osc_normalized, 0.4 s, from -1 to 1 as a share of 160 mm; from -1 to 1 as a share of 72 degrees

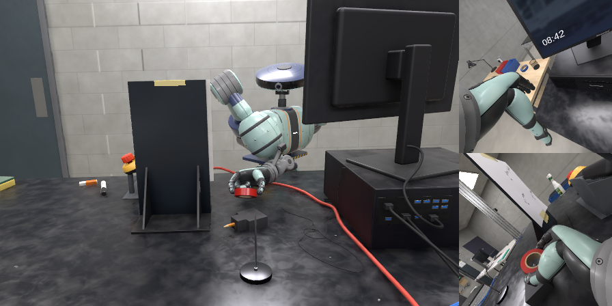R 371 -630 78, 59 -79 -18, -80 -60 1, 38, tips 15 10 124, 15 81 125, 6 45 63, -10 43 55. L 454 -13 344, 0 0 -100, -100 0 0, 96, tips 15 12 123, 21 -106 124, 4 -106 125, -13 -107 122. Camera 949 -1282 400, -68 70 -24, 72 69 -2

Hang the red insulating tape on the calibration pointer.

[0.197, -0.183, 0.196, -0.032, -0.017, 0.190, 0.53, 0.000, 0.000, 0.000, 0.000, 0.000, 0.000, 0.000, 0.000, 0.000, 0.000, 0.000, 0.000, 0.000, 0.000, 0.000, 0.000, 0.000, 0.000, -1.00, 0.000, 0.000, 0.000, 0.000, 0.000, 0.000, 0.000, 0.000, 0.000, 0.000, 0.000, 0.000]
